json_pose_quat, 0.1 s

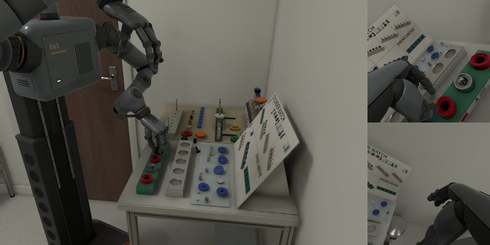R 468 -85 489, 0 0 -100, 100 0 0, 96, tips 17 -13 122, 29 106 123, 6 107 125, -18 107 121. L 383 112 80, 7 -1 -100, -100 -1 -7, 8, tips 17 -29 124, 25 -63 125, 6 -44 73, -13 -40 64. Base. Camera 907 -680 645, -41 80 -43, 89 46 0
{"right": {"position": [0.468, -0.085, 0.489], "rotation": [0.000, 0.707, 0.707, 0.000], "gripper": 0.096, "thumb": [0.017, -0.013, 0.122], "index": [0.029, 0.106, 0.123], "middle": [0.006, 0.107, 0.125], "ring": [-0.018, 0.107, 0.121]}, "left": {"position": [0.383, 0.112, 0.080], "rotation": [0.021, -0.710, 0.703, -0.030], "gripper": 0.008, "thumb": [0.017, -0.029, 0.124], "index": [0.025, -0.063, 0.125], "middle": [0.006, -0.044, 0.073], "ring": [-0.013, -0.040, 0.064]}, "base": [0.000, 0.000, 0.000]}

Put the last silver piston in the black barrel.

{"right": {"position": [0.468, -0.084, 0.489], "rotation": [0.001, 0.707, 0.707, 0.001]}, "left": {"position": [0.407, 0.137, 0.084], "rotation": [0.020, -0.701, 0.712, -0.030], "gripper": 0.010, "thumb": [0.017, -0.028, 0.124], "index": [0.025, -0.064, 0.125], "middle": [0.006, -0.044, 0.074], "ring": [-0.013, -0.040, 0.066]}}
